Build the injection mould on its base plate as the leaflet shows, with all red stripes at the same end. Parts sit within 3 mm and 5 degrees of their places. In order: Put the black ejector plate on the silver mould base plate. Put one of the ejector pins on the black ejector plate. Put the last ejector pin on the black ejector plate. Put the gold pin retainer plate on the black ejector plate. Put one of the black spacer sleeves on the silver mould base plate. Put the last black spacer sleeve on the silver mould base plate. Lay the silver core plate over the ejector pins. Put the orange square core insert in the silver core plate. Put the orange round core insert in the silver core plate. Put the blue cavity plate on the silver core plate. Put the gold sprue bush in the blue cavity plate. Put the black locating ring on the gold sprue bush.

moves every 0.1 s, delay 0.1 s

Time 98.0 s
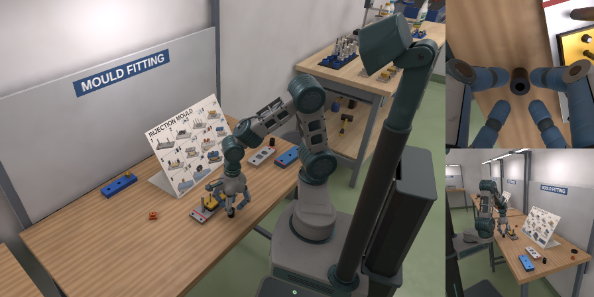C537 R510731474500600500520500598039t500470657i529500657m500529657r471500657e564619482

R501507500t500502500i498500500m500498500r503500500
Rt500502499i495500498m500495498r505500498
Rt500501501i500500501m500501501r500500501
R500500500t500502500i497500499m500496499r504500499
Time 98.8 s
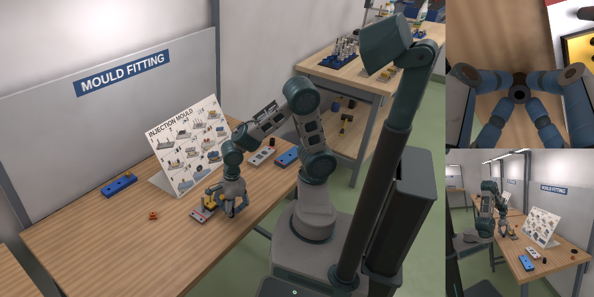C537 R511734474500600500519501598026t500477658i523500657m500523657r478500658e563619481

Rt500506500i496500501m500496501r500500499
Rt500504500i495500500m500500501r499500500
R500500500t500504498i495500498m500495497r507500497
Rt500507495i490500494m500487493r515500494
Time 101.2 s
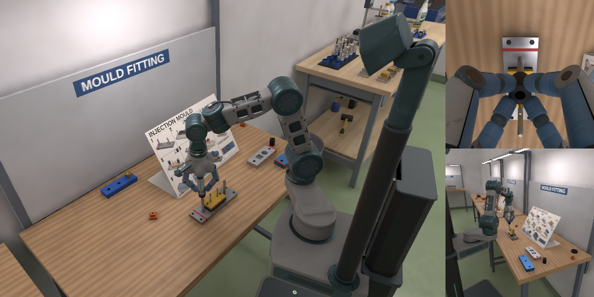C537 R484708476502600502494498600020t500481657i520500657m500520657r481500657e550620482

R500505500
R501507500i484501492m499481490r518501491
R501510500
R500516500
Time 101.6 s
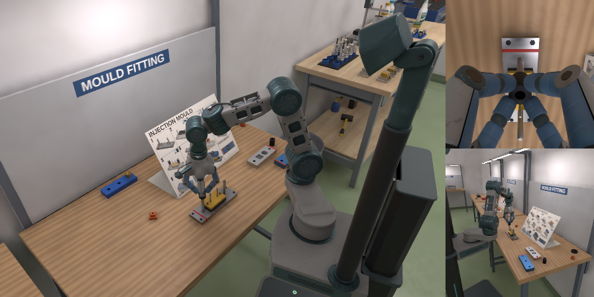C537 R484712476502600502494498600020t500481657i520500657m500520657r481500657e549620482

R500522500
R500528500t500510495i484501492m499481490r518501491
R500531500i484501492m499481490r518501491
R500528500i484501492m499481490r518501491
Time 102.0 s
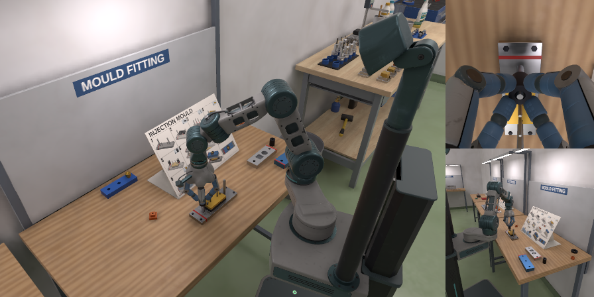C537 R484724476502600502494498600020t500481657i520500657m500520657r481500657e545622481

R500521500i484501492m499481490r518501491
R501512500i484501492m499481490r518501491
R500506500i484501492m499481490r518501491
Ri484501492m499481490r518501491
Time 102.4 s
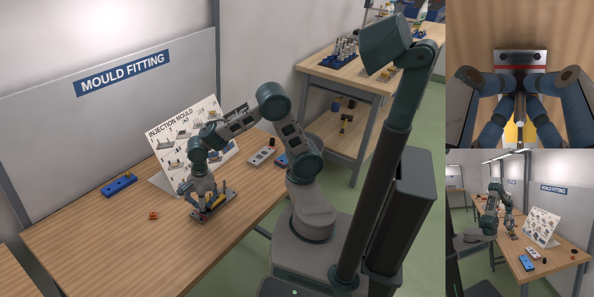C537 R484730476502600502494498600020t500481657i520500657m500520657r481500657e542624481

R500501500i484501492m499481490r518502491
Ri484502492m499481490r518502491
Ri484502492m499481490r518502491
Rt500508497i488501494m499486493r514501494
Rt500503499i496500498m500495498r505500498
Rt500499500i501500500m500501500r499500500
Rt500497500i503500500m500503500r497500500
Rt500495500i505500500m500505500r495500500
Rt500494500i506500500m500505500r494500500
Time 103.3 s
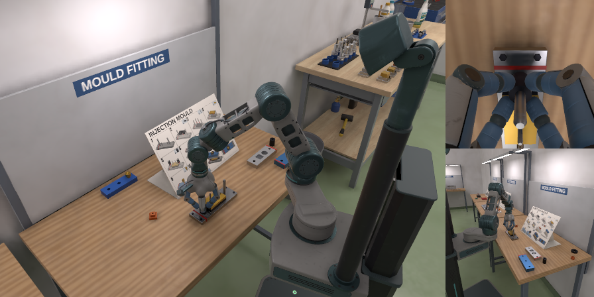C537 R484730476502600502494498600026t500478657i523500657m500523657r478500657e542624481

Ri504500500m500506500r493500500
Rr494500500
Rm500504500
hold
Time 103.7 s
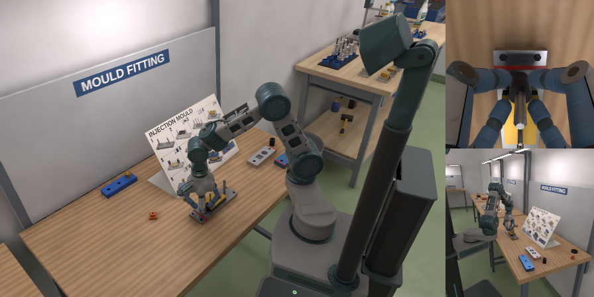C537 R484730476502600502494498600036t500473657i527500657m500529657r471500657e542624481

R500498500t500497500i503500500m500504500r497500500
R500488500m500504501
R501475501500500501500m500501500r499500500
R504461504499500509500m500498500r501500500e541492504
R509452510499500518500
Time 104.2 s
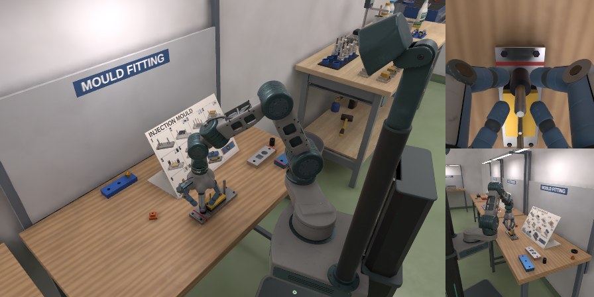C537 R484723476500600502493498600042t500470657i530500657m500532657r469500657e550622482

R521452521500499524500
R528461532501499526500
R534475540504500523500
R538487546507501518500
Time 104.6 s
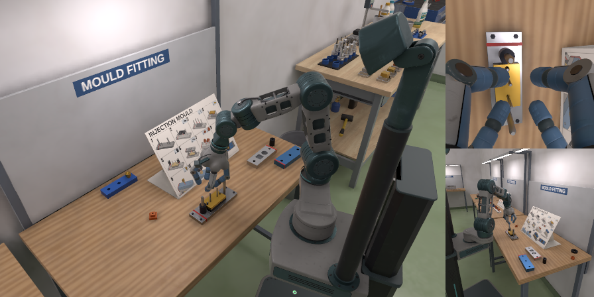C537 R492704487465594502494495600040t500470657i530500657m500530657r470500657e586615483

R537497547509502511500
R537503548510503505500
R538506548510503502500
R538507548510503500500
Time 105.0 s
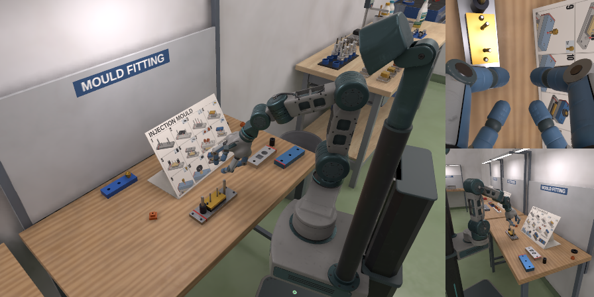C537 R508703508451586516498481598040t500470657i530500657m500530657r470500657e603615478

R537507548510503498500
R537507548510503496500
R537507548509503495500
R537507548509503495500
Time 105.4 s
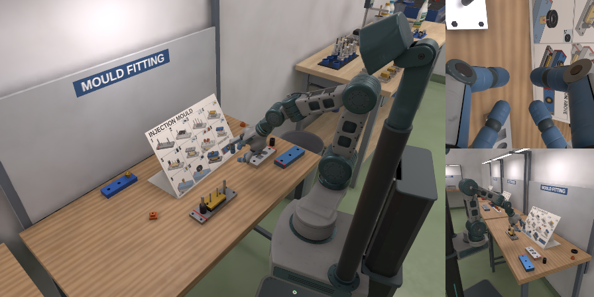C537 R525706529455584530501467594040t500470657i530500657m500530657r470500657e606615475

R537507548508503495500
R536507547508503494500
R537507547508504494500
R537507548507504494500
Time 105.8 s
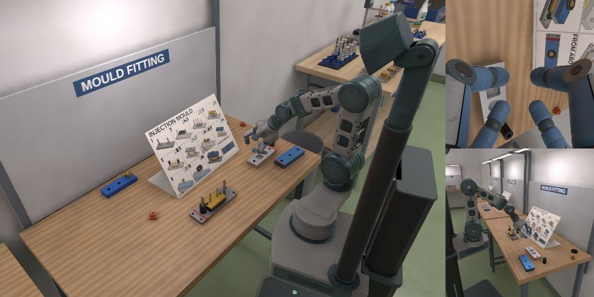C537 R541709550463583541501456590040t500470657i530500657m500530657r470500657e603615478

R537507548507503494500e496505520
R536509548506503494500e497507523
R535511545506503495500
R531513542506502495500
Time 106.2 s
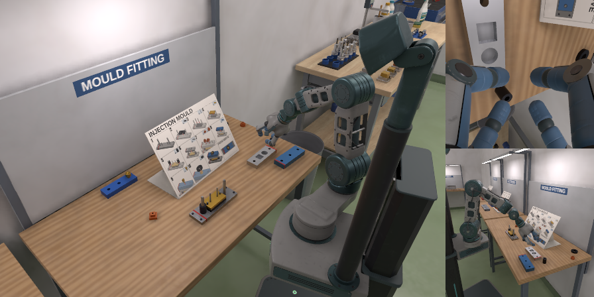C537 R557713571472582550501448585040t500470657i530500657m500530657r470500657e602618488

R524514532504502496500
R516514520503502497500
R506509509
R501503502
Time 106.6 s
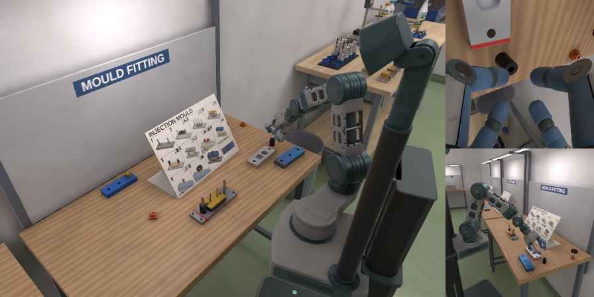C537 R567719584478580555500444583040t500470657i530500657m500530657r470500657e600620496

hold
hold
hold
hold
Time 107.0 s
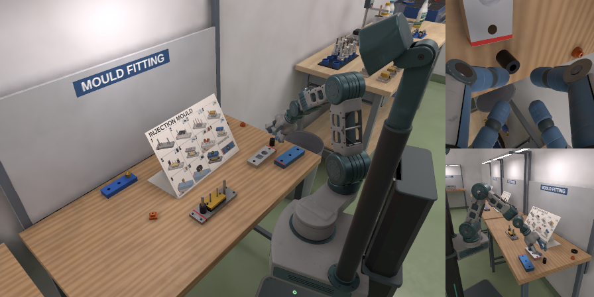C537 R567719584478580555500443582040t500470657i530500657m500530657r470500657e600620496

R499499500
hold
R499500500
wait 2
R498503504495500498500
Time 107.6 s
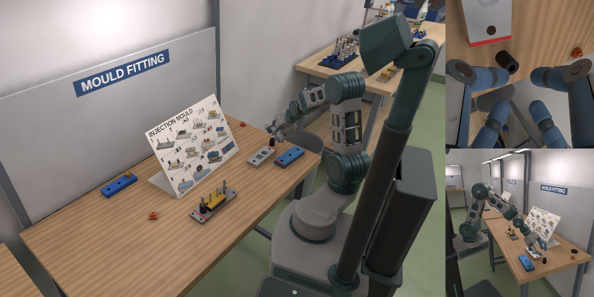C537 R567719584478580555500443582040t500470657i530500657m500530657r470500657e600620496

R496506508488500495500
R494509513481500492500
R494512516476500490500
R494516516472500489500
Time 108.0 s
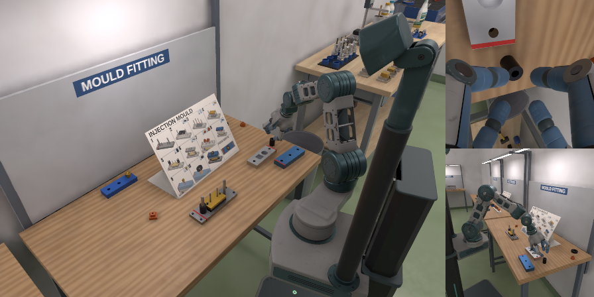C537 R565723588487594533495466594040t500470657i530500657m500529657r470500657e593625508

R495519513472500489500
R496520508479500491500
R498519503487501494500t500503500i497500500m500497500r504500500
R500514500t500503499i496500499m500496499r504500499
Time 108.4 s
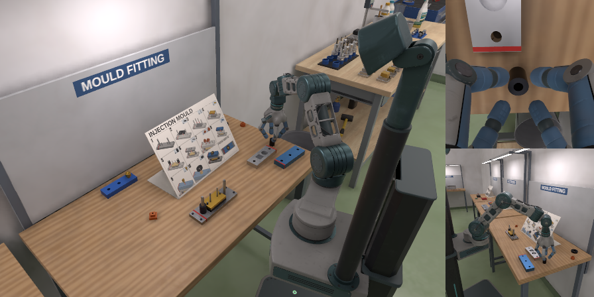C537 R564732591499600501493499600039t500471657i529500657m500529657r471500657e583636527

R500509500499500499500t500504500i497500500m500496500r503500500
R500504500t500504501i497500501m500496501r504500501
Rt500503501i497500501m500497501r503500501
Rt500504500i496500500m500496500r504500500
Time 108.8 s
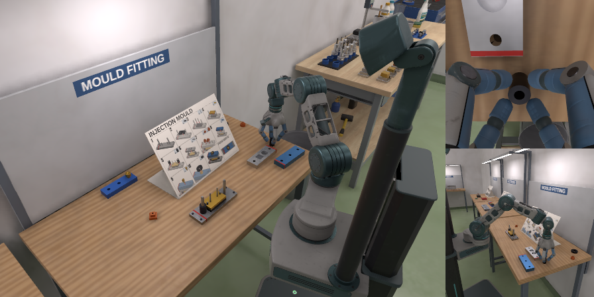C537 R563734591500600500493500600029t500476658i525500657m500524658r475500658e582637529

Rt500506500i495500500m500495500r505500500
Ri495500500m500495500r505500500
Ri496500500m500498500r501500500
Rt500500499i495500500m500500499r500500499
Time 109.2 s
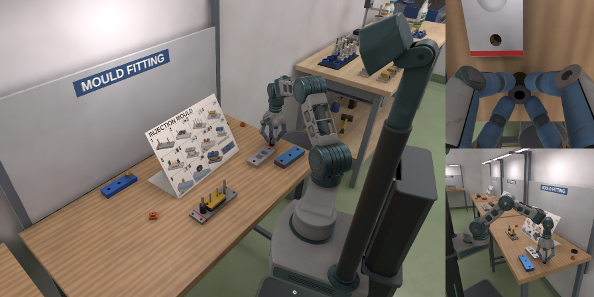C537 R563734591500600500493500600023t500480658i520500658m500522658r478500658e582637528

Rt500504498i496500498m500494497r506500497
Rt500509496i491500495m500487494r513500494
Rt500511495i488500493m500485493r516500493
Rt500510496
Rm500486494r514500494
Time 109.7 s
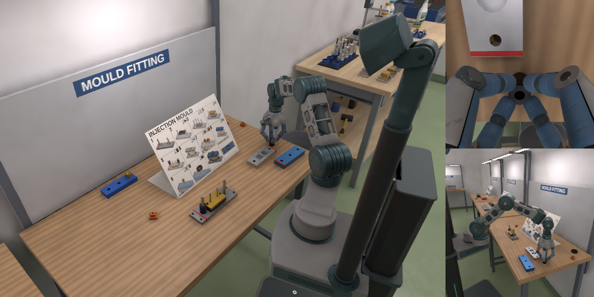C537 R563734591500600500493500600020t500481657i519500657m500520657r479500657e582637528

Ri489500495
hold
R500498500
R500488500
R499476498
